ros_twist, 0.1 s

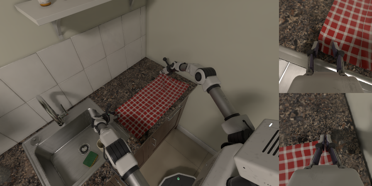R 789 -592 951, 67 -12 -73, -18 -98 0, 4. L 771 -17 929, 22 -71 -67, -95 -31 1, 43. Camera 232 249 1835, 46 -45 -76, -72 -69 -3

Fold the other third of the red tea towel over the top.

right_twist: {linear: {x: 0.000, y: 0.000, z: 0.000}, angular: {x: 0.00, y: 0.00, z: 0.00}}
right_gripper: {position: 0.005}
left_twist: {linear: {x: -0.024, y: -0.001, z: 0.005}, angular: {x: 0.03, y: -0.05, z: 0.01}}
left_gripper: {position: 0.033}
